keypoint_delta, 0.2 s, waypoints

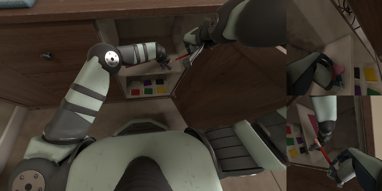R 184 267 305, 38 91 14, -35 0 94, 0, tips 15 30 91, 16 46 92, 5 37 56, -8 35 50. L 143 515 458, 0 100 0, -64 0 -77, 23, tips 13 -15 91, 13 -63 92, 5 -37 56, -9 -35 50. Camera 948, 0 91 42, 100 0 0

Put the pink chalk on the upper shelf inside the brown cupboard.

R500500500501500496498500504t500503499i501497499m500500500r500500499 L501502499502500503496500496t500498500i500503499m500500501r500500501
